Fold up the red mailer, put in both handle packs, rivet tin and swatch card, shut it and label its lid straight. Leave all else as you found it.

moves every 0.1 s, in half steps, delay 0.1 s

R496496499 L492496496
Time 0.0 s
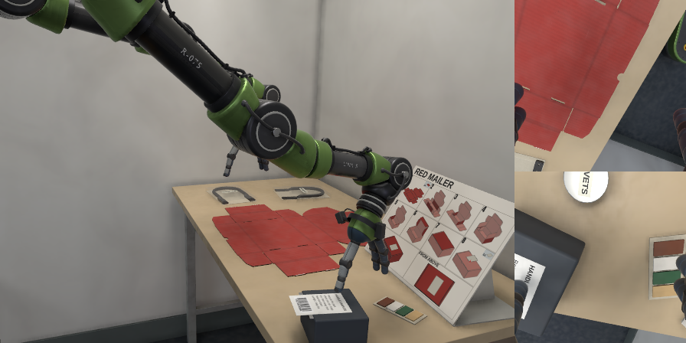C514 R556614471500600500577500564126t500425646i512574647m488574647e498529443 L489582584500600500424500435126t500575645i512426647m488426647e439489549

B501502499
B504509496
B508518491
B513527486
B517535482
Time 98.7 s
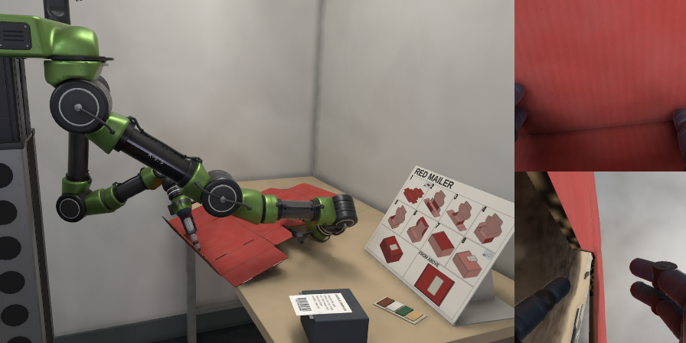C514 R523621575432511573474404491052t500465645i512534647m488534647e474581512 L447639580529595511529502404126t500575645i512426647m488426646e346619598

hold
hold
Rt500505500i500495500m500495500
hold
Ri500495500m500495500
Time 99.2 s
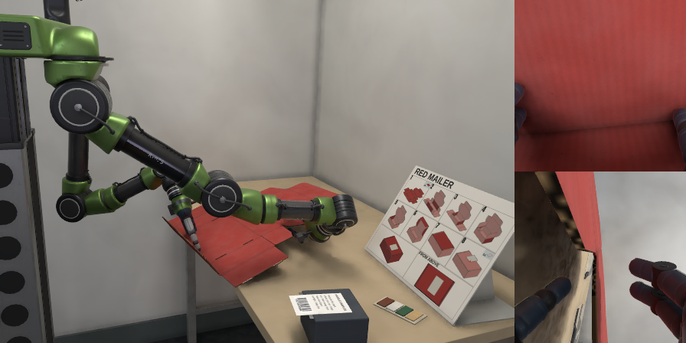C514 R523621575432511573474404491048t500467645i512532647m488532647e474581512 L447639580529595511529502404126t500575645i512426647m488426647e346619598

Rt500505500i500495500m500494500
Rt500505500i500495500m500494500
Ri500495500m500494500 Li500501501
Rt500504500i500495500m500494500
Rt500504500i500495500m500494500
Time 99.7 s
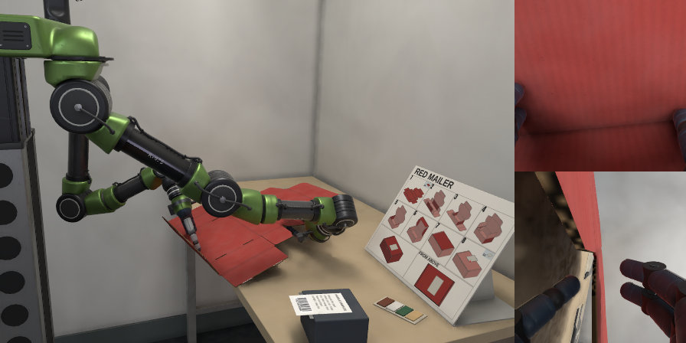C514 R523621575432511573474404491034t500474645i512525647m488524647e474581512 L447639580529595511529502404126t500575645i512426647m488426647e346619598

Rt500504500i500495500m500494500
Rt500504500i500495500m500494500
Rt500504500i500495500m500494500 Li500501500
Rt500504500i500495500m500494500
Rt500504500i500495500m500494500
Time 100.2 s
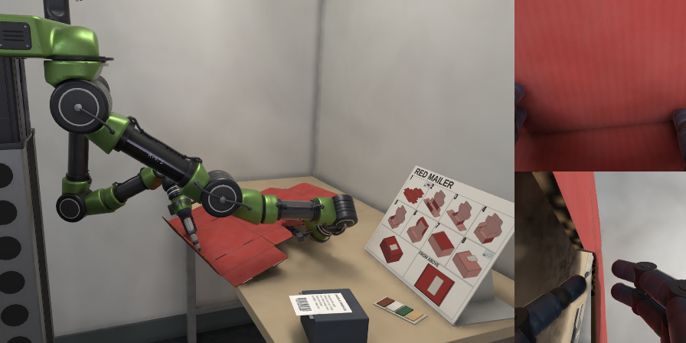C514 R523621575432511573474404491020t500480645i512518647m488516647e474581512 L447639580529595511529502404126t500575645i512426647m488426647e346619598

Rt500504500i500495500m500494500
Rt500504500i500495500m500494499
Rt500504500i500495500m500494499
Rt500504500i500495500m500494500
Rt500504500i500495500m500496500 Li500501500
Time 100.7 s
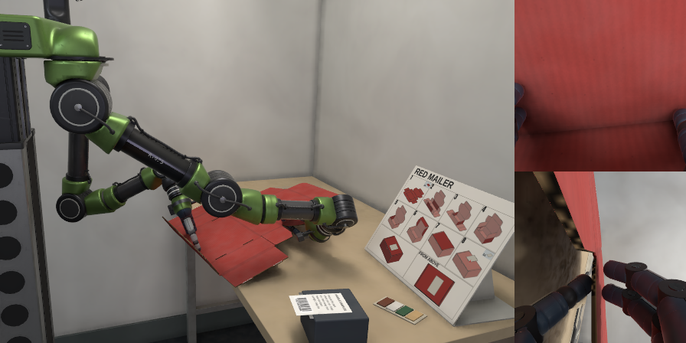C514 R523621575432511573474404491006t500486645i512511647m488507646e474581512 L447639580529595511529502404126t500575645i512426647m488426647e346619598

Rt500504500i500495500
Rt500501500i500499500
Rt500504498i500497498m500495498
Rt500510495i500493496m500490495
Rt500514493i500490495m500487494
Rm500488494
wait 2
L501490504
L504478505497498499500
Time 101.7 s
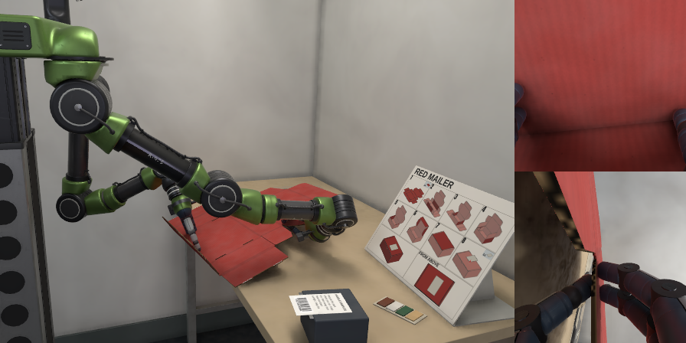C514 R523621575432511573474404490000t500490644i512505645m488504646e473581512 L447639580529595511529502404126t500575645i512426646m488426647e347619598

L509466508495486497500
L514464510491474497500t500501500m500499500
L518468511488462495500i500499500m500499500
L523472512486458496500
L527476512486454496500
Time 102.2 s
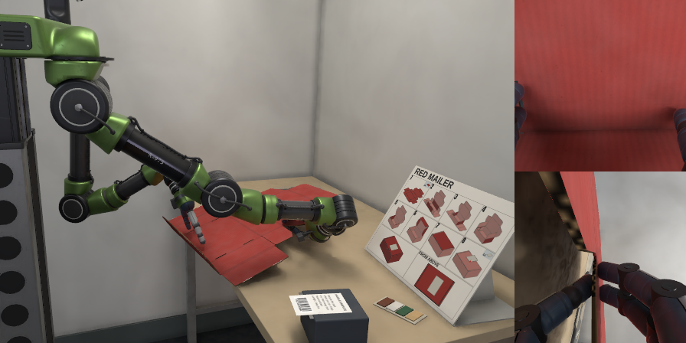C514 R523621575432511573474404490000t500490644i512505645m488504646e473581512 L450633582529595510543497410126t500576646i512426646m488426647e349619598

L530480514486454494500t500499500
L535484516486454494500
L538486515487454494500
L543490516487454494500
L545492515487456494500
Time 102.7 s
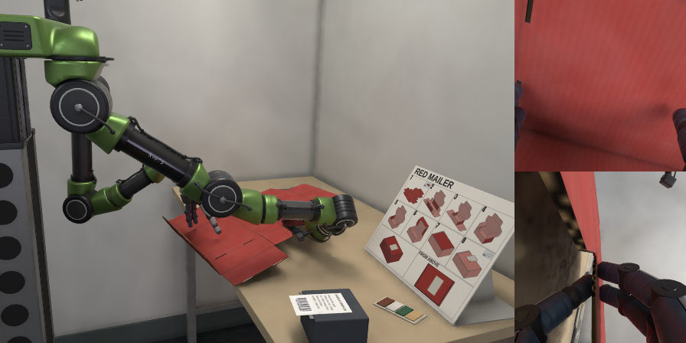C514 R523621575432511573474404490000t500490644i512505645m488504646e473581512 L456630585529595510567488427126t500575646i512425646m488426647e352620598

L540496512488462495500
L531496511491472497500
L519498507495482497500
hold
hold
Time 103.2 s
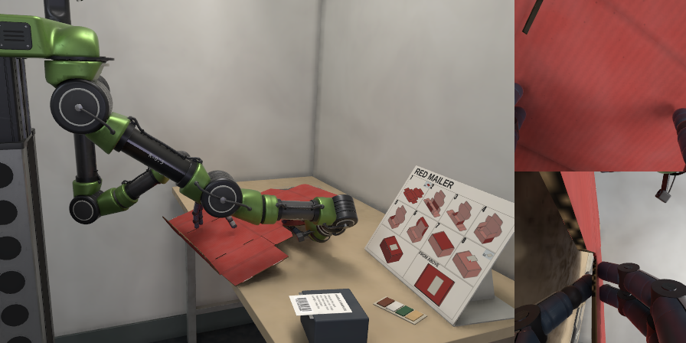C514 R523621575432511573474404490000t500490644i512505645m488504646e473581512 L464629588529595510583481448126t500575646i512425646m488426647e358620597

hold
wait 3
L496500501
hold
hold
hold
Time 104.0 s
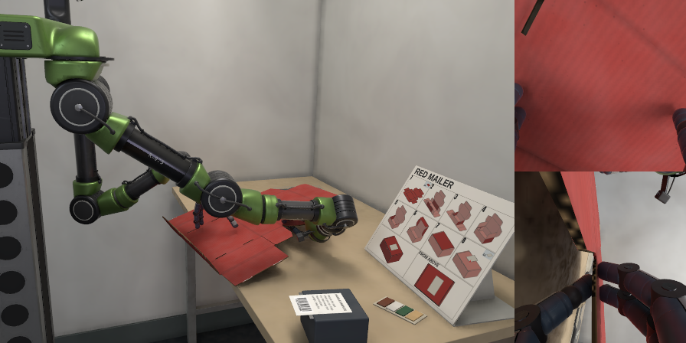C514 R523621575432511573474404490000t500490644i512505645m488504646e473581512 L464629588529595510583480448126t500575646i512425646m488426647e357620597

Rt500515493i500490496m500485493
Rt500524487i500482491m500478488
R497498497t500526484i500480489m500476486
R498498492500502500500
R498498488501506502500t500526484
R500498485503508501500
R501498485503508501500
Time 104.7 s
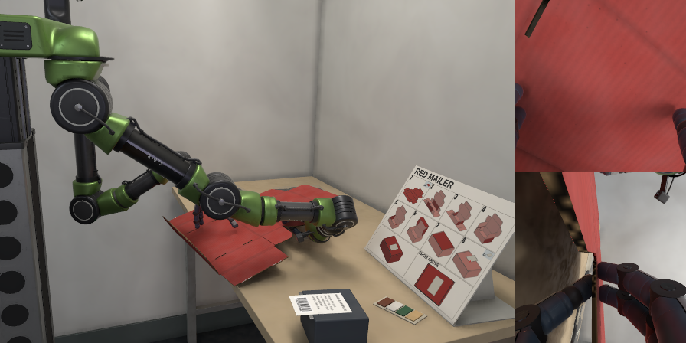C514 R523621573434510574474404491000t500490644i512504645m488503646e472583511 L464629588529595510583480448126t500575646i512425646m488426647e357620597

R501498483503508501500
R501498483503510501500
R501498483503510501500
R501498483503510501500
R501498485503508501500
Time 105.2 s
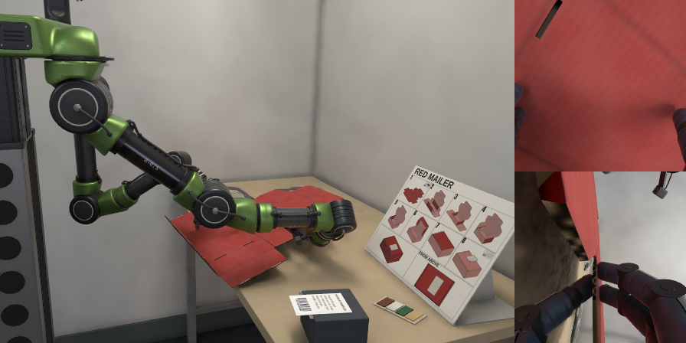C514 R524621570438509578475404491000t500490644i512504645m488503646e470586508 L464629588529595510583480448126t500575646i512425646m488426647e357620597

R500500487502508499500
R499500490502506499500
hold
hold
hold
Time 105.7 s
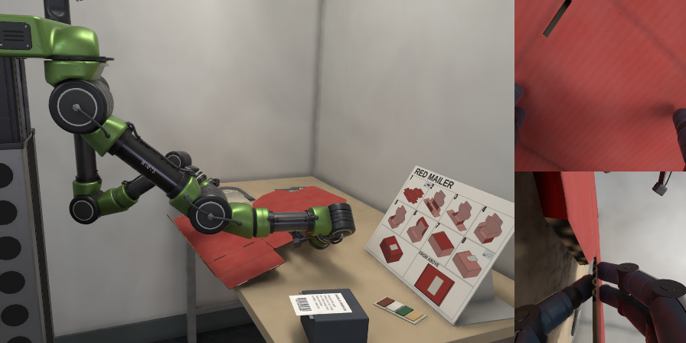C514 R524622568442507581474404490000t500490644i512504645m488503646e468589506 L464629588529595510583480448126t500575646i512425646m488426647e357620597

hold
Rt500522488i500485492m500479488 L500502500
R499498498501500497500t500519490i500487494m500481490 L502506499499500503500
R498498501503500495500t500517492i500489495m500483491 L504510499499500504500
R498498501504500492500t500516492i500490495m500484491 L504512499498500507500
R498500501506502492500t500515493i500491496m500485492 L504514501496500508500
R497502499505502490500t500514493 L504516501497500509500
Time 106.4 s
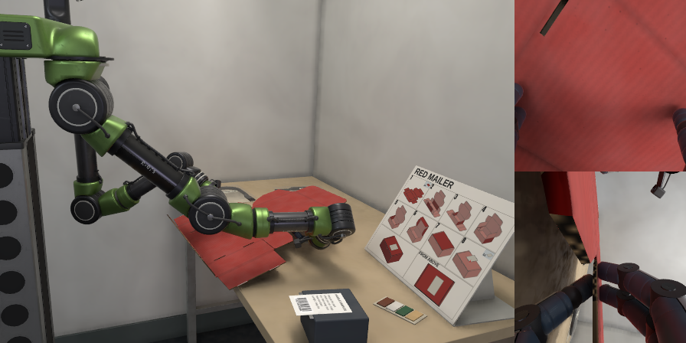C514 R524622568441508581472404489000t500490644i512505645m488504646e467590506 L465631588527596510584482448126t500575646i512425646m488426647e359620597

R497502499506500487500t500513494i500491496m500486492 L506516500495500510500
R496500499506500486500m500486493 L506516498495500512500
R496500499508500485500i500492497 L506514500494500514500
R496502499508500485500t500513494m500487493 L504514501495500516500t500501500
R496502499510500484500i500493497 L504514501495500516500i500501500
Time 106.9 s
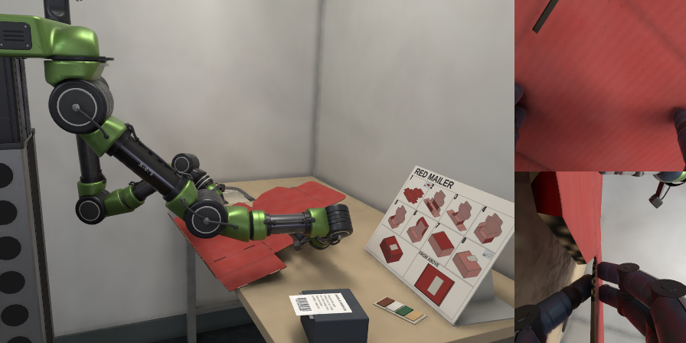C514 R524622568442509581464408485000t500489644i512505645m488503646e465592505 L466634587520598506585486449126t500575646i512425646m488426647e363620597

R493502498510500484500 L503514501495500516500m500501500
R493502498510500484500 L503514501495500516500
R491502499508500487500 L503514501495500516500t500501499i500502501
R491502499506500487500 L503514501495500516500
R491500499506500487500 L503514501497500516500m500502500
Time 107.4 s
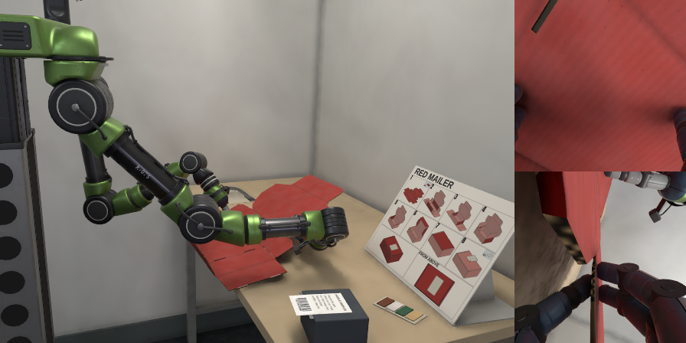C514 R524623567443511582455413480000t500489644i512505645m488503646e462595504 L467635588510599502586493449126t500575646i512425646m488425646e369619597

R491500499507500489500 L503512501498500513500
R491500499506500492500 L500512500497500511500i500503501
R493500498504500494500 L500512500
R494500500503500495500 L500510500498500507500m500502501
Li500504502
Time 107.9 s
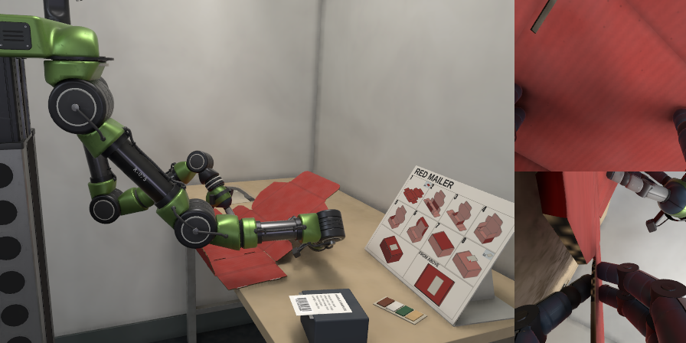C514 R523624567444511582448418476000t500489644i512504645m488503646e459597503 L468636588502600499586498449126t500575645i512425646m488426646e374619597

hold
Lt500502500
Lm500502501
Li500505502
Rt500513495i500494498
L497512499m500502501
L497516499i500505502
L497520499t500501499
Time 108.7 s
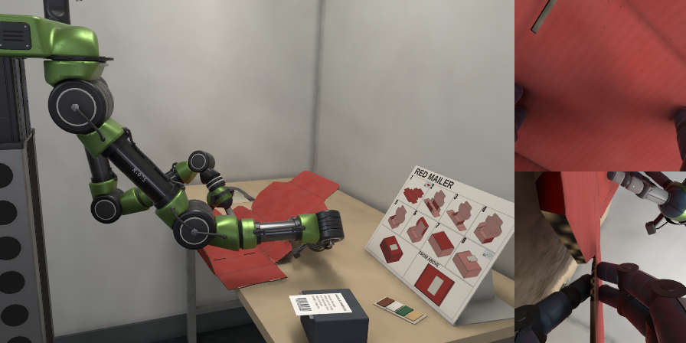C514 R523624567444512582447419476000t500489645i512504645m488503646e459598503 L468636588501600499586499449126t500576646i512425646m488426646e375619597

L497522499
L497524499i500506502m500502502
hold
Lm500503502
L496524501i500507503m500504502
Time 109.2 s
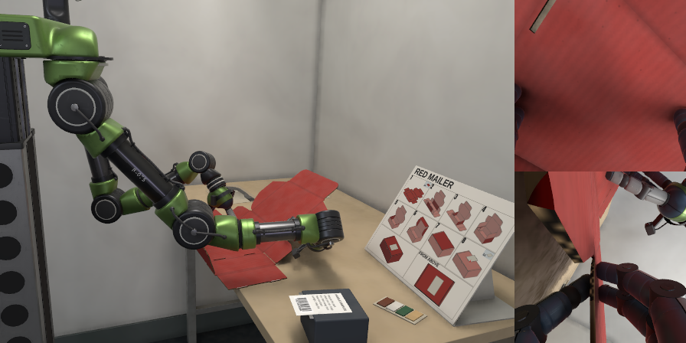C514 R522624566444512582447419476000t500489645i512504645m488503646e459598503 L468637588500600499586500449126t500575645i512424646m488424647e375619597

Li500508503
Lm500505501
hold
Li500509503
Lm500506502
hold
R497496503 Lt500501500
R494490500504500492500 Lt500500501i500510504
R489484499508500485500 Lt500499500m500506503
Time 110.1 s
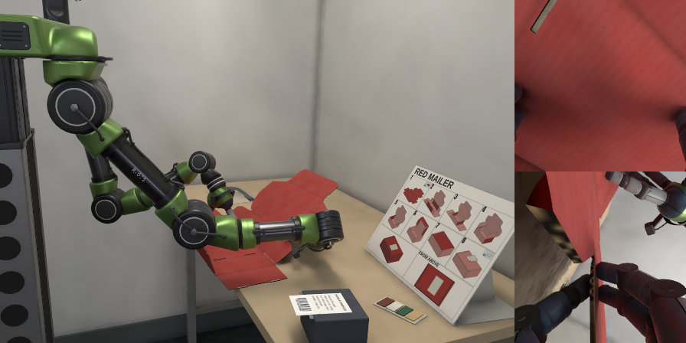C514 R522624566444512582447419476000t500489645i512504645m488503646e459598503 L468637588500600500586500449126t500576645i512425646m488425646e375619597

R482476495513500475500t500514494i500496499
R475470493517500467500 Lm500507503
R470468491519500460500 Li500511504
R467468490518500458500
R465470488520500458500 Lt500500501m500508503
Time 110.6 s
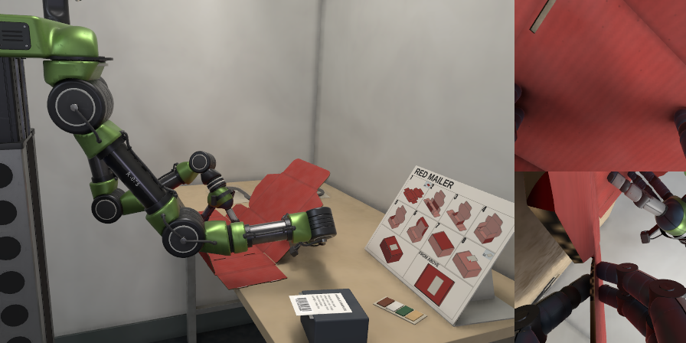C514 R519620565447516583431434469000t500489645i512504646m488503646e449605501 L468637588499600500586500449126t500575645i512424646m488425646e376619597

R463472489521500460500 Li500512504
R460476488521500460500 Lm500508503
R462478487519500460500 Lm500508503
R467484490516500465500 Lt500499501i500512505
R472488492513500475500 Lm500508503
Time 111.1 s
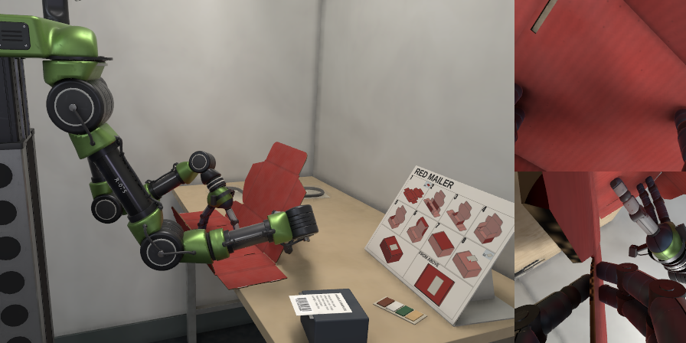C514 R512615562452520586416462462000t500489645i512504646m488503646e438612498 L468637588499600500586500449126t500576645i512425646m488425646e375619597

R482492495510500484500 Lm500509503
Lt500498500i500513504
hold
hold
hold
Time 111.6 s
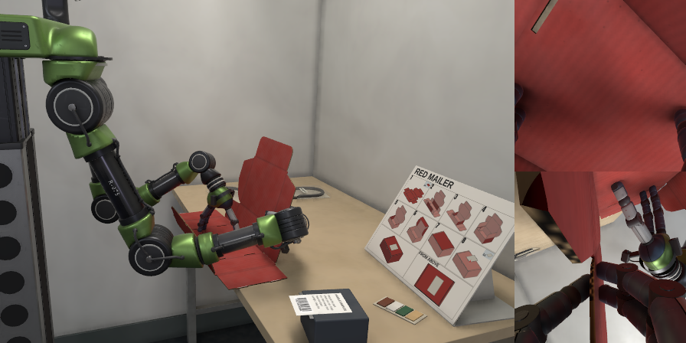C514 R509614561455520587412472461000t500489645i512504646m488503646e435613497 L468637588499600500586500449126t500576645i512425647m488426646e376619597

R504500505496500508500
R511502509492500515500 Li500514504
R521506514489500525500
R526510517486500534500 Lt500497501m500509503
R529514518485500538500
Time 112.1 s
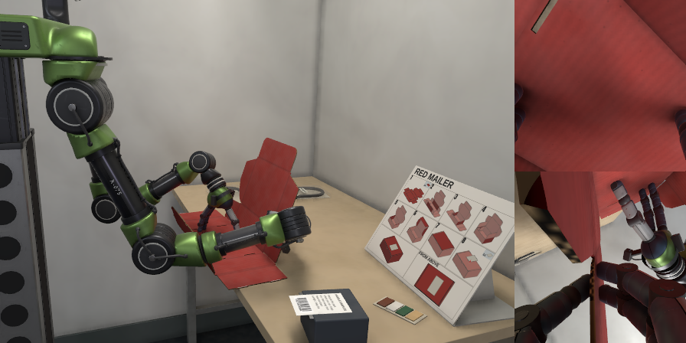C514 R511615562453519586415463462000t500489645i512504646m488503646e439611498 L468637588499600500586501449126t500576645i512425646m488426646e376619597

R529516518483500539500
R529520518481500540500 Lt500497502
R529522518481500538500i500495498
R524520515483500533500 Li500515505
R516516512487500525500 Lt500496502
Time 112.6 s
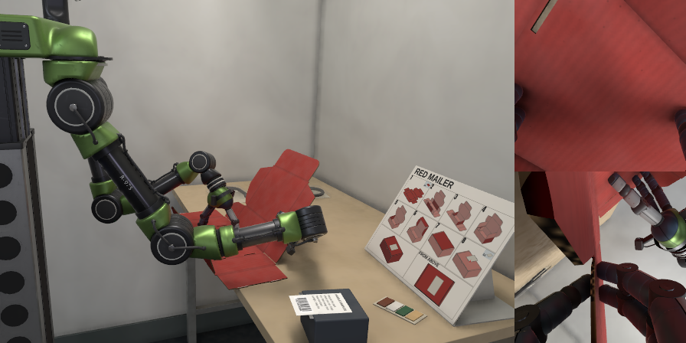C514 R518619564448516584429438468000t500489645i512504646m488503646e450605501 L468637588499600500586500449126t500576645i512425646m488426646e376619597

R509508508492500515500
Lm500510504
hold
hold
Lt500496502
Li500515505
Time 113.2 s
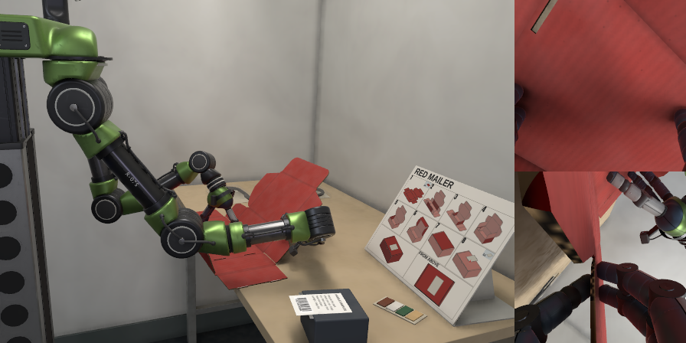C514 R519620565446515583435430470000t500489645i512504646m488503646e452603501 L468636588499600500586500449126t500576646i512426646m488426647e376619597

hold
Lt500495501
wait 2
L494492506
L488486516499498498500t500495502i500516505
L479482534499488496500
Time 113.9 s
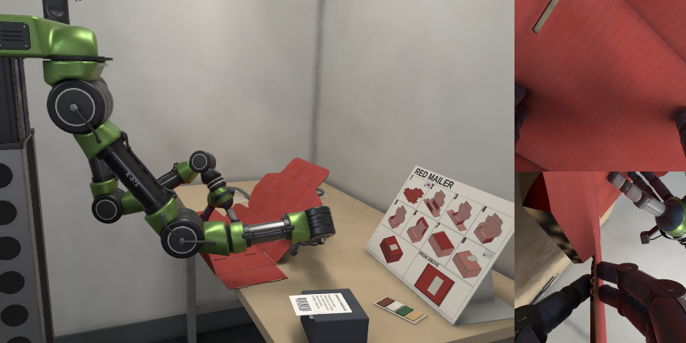C514 R519620565446515583435430470000t500489645i512505646m488503646e452603501 L467636588499600500586501449126t500575645i512430648m488429648e376619597

L467482555499474496500i500507502m500502500
Ri500493497m500488494 L452484572499464498500t500499501i500501501m500494498
L443486585499460498500t500502500i500491498m500492497
L442492594502460499500t500504499i500488496
L444496600504460499500i500489496
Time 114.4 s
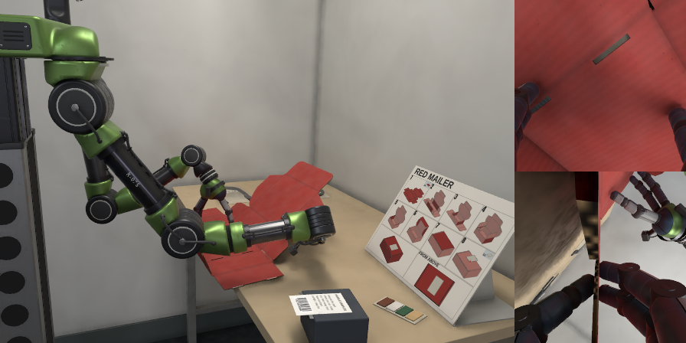C514 R519620566446515583435430470000t500490644i512506646m488503646e452603501 L460633601501600499595499467123t500572647i512435650m488429648e369620598

L447498603510464499500i500493497m500498499
R498500501 L448500605516470499500
Ri500491496 L448502605521474500500
L449504603521474500500
L454504592523474499500
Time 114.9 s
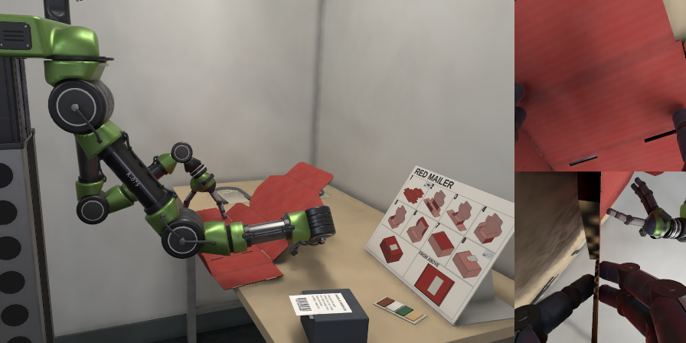C514 R519620566446515583435430470000t500490644i512506646m488503646e452603501 L448633625501600508600500492126t500575646i512426647m488426647e359620597

L462508577525474500500
L474520550521480500500
L487530525513488500500
L494526508
hold
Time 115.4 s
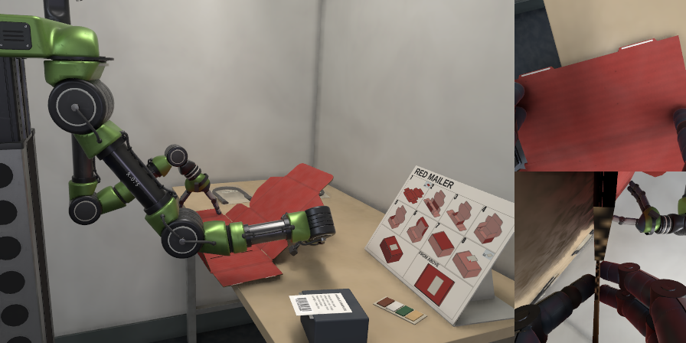C514 R519620566446515583435430470000t500490644i512506646m488503646e452603501 L444636635500598520600499505126t500575646i512426647m488426646e355620595

L498512501
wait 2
Lm500501501
Ri500490495m500489495 L496516501
L496524501
L496526501m500502501
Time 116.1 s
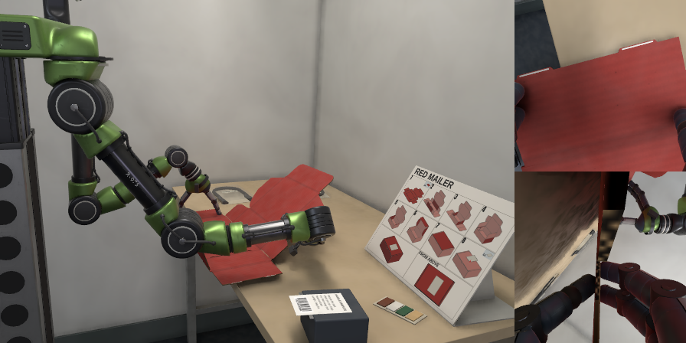C514 R519620566446515583435430470000t500490644i512506646m488503646e452603502 L444636635500598520600499505126t500575645i512426647m488425646e354620595

hold
hold
hold
Lm500503502
R500498500500500500500 Lm500504502
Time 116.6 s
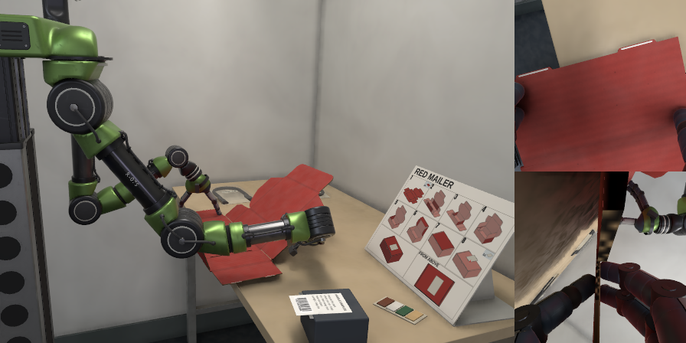C514 R519621566446515583435430470000t500489644i512506646m488503646e452603502 L444636635499598520600500505126t500575646i512426647m488424646e355620595

hold
L494524502
Lm500505502
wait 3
L494526502500498500500m500506502
L496526501501498504500
hold
Lt500499500m500506502
L494526502m500507503
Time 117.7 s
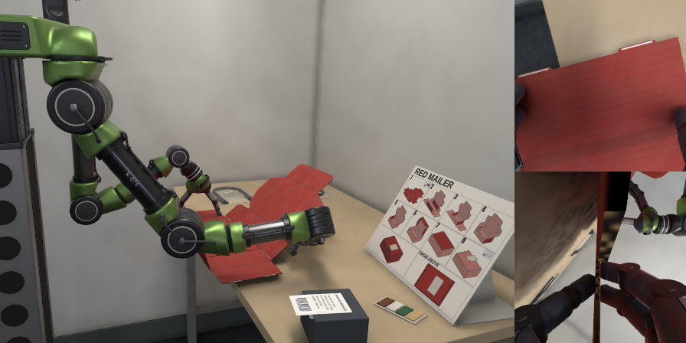C514 R519620566446514583435430470000t500489644i512506646m488503646e452603502 L444636635497598520600502505126t500575645i512426647m488425646e356620595

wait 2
Lm500508503
L494528502
hold
L496528501500498500500m500508503
Lt500498501m500509503
hold
Lm500509504
R498498501 Lm500510504
R491496497502502493500
R483494493506502486500 Lt500498502
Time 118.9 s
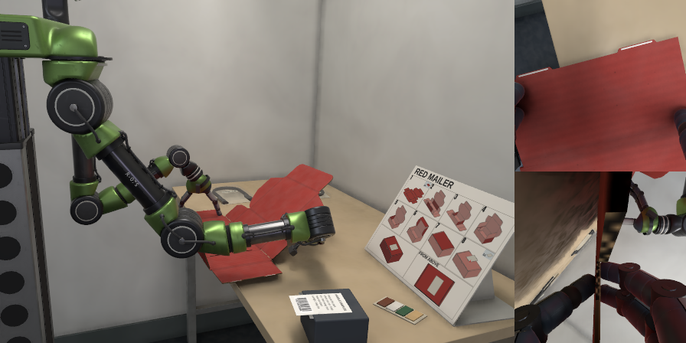C514 R519620565447515583435430470000t500489644i512506646m488503646e452603501 L444636635497598520600502505126t500575645i512426647m488424646e356620595

R473488488511502475500 Lm500511505
R469484487513502469500 L494528502
R467480488516502465500 L494528502
R467480488516502463500 Lm500512504
R465480488517500463500 Lt500498500
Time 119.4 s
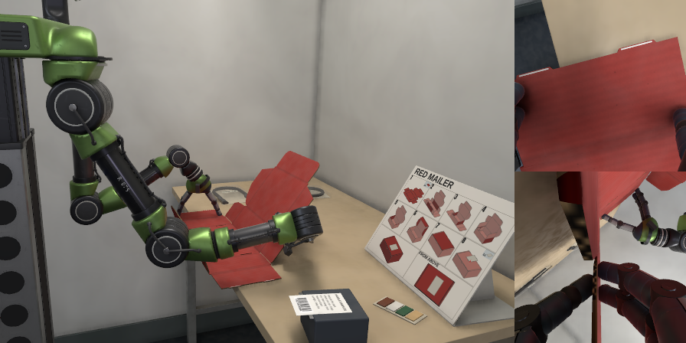C514 R514618563451518585423446467000t500489645i512505646m488503646e444608499 L444636635497598521600502504126t500575646i512426647m488425647e356620595

R465482488517500463500
R463484489517500463500 Lm500512504
R465486488516500463500
R470490491513500469500 L494526502t500497501m500513504
R475494493509498476500
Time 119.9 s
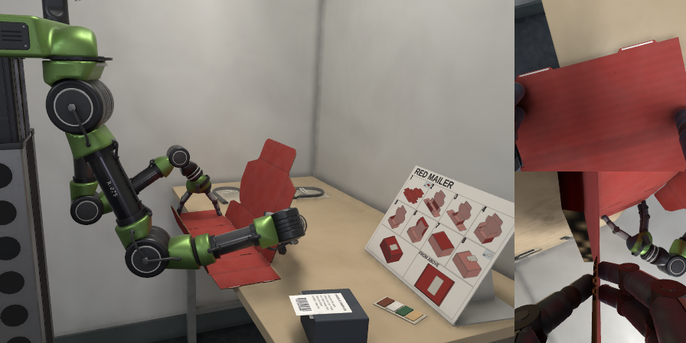C514 R507614560456520588411473462000t500489645i512505646m488503646e433614497 L444636635497598521600502504126t500576645i512426647m488425646e356620595

R484498497506500486500
L496526501t500496502m500513504
hold
hold
Lt500495502m500514504
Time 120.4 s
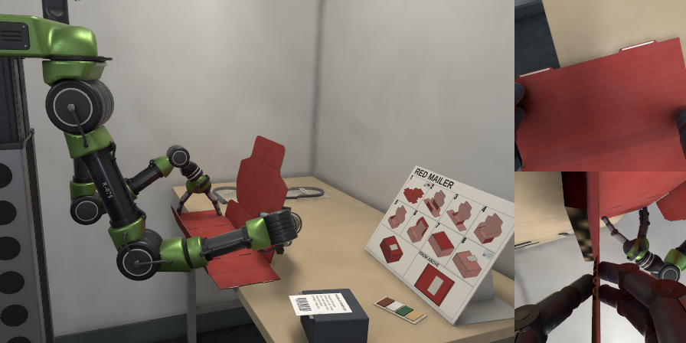C514 R505614559458521588409483461000t500489645i512505646m488503646e428615496 L444636635497598521600502504126t500576645i512426647m488425646e356620595

hold
R494500502t500506497i500496498m500495497
R489496499499498503500t500499500i500499500m500499500 Lt500495503
R482494495497498505500t500499500i500502500m500502500 Lm500515505
R474490491t500498500i500503500m500503500 Lt500494503
R467488490496500506500t500498500i500505500m500504500 Lm500515506
R465488488496500506500t500493499i500510500m500512500
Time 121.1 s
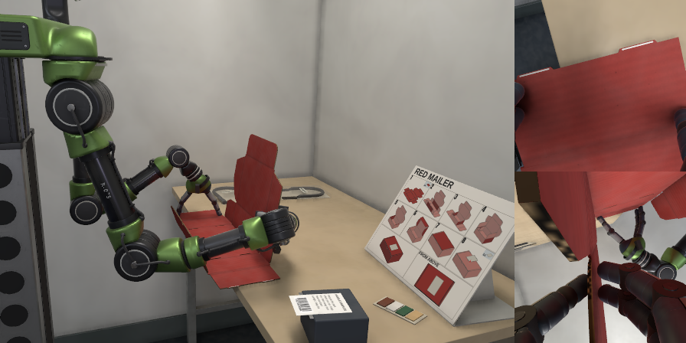C514 R502613558457521588410481461004t500485645i512507646m488505646e427616496 L444636635498598521600502504126t500576646i512426647m488425646e356620595

R464490486496500506500t500484500i500518501m500521501 Lm500516506
R464492486t500474499i500524501m500526501
R464496486498500501500t500469497i500526500m500527500
R462500485498498494500t500474496i500518500 Lt500494502m500517506
R462502485499498490500t500483497
